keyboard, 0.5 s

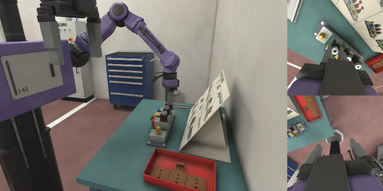R -137 44 369, 0 100 0, -47 0 -88, 94. L 125 342 823, 1 100 0, 20 0 -98, 25. Base. Camera 468, -1 35 94, 100 2 0

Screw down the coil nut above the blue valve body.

L> d1 e59 x6
